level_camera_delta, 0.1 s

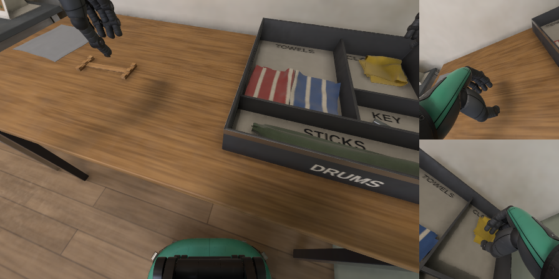R 518 211 449, 4 99 13, 30 -14 95, 21, tips 15 29 124, 21 65 126, 4 65 126, -12 65 121, -28 67 109. L -187 157 330, 17 98 9, 1 9 -100, 44, tips 15 -18 125, 21 -77 125, 4 -76 126, -13 -77 122, -27 -79 110. Base. Head 0 43. Camera 388, 0 83 55, 100 0 0

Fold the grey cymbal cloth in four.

R449488496501495502531t500482500i500517500m500515500r500516500l500514500 L497503502501501501512t500506500i500495500m500495500r500495500l500494500 B500500500
